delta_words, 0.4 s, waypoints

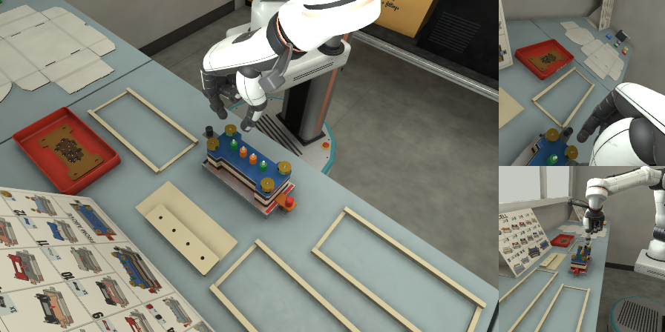R -21 416 407, 0 100 1, -84 -1 55, 17, tips 21 40 176, 21 94 178, 9 62 105, -14 56 93, -31 55 84. Base. Camera 561, 2 82 58, 100 -2 0

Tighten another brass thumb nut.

R right 23 up 1 near 40 ccw 33 close 1t500500500i500500500m500500500r500501501l501500500 B500500500
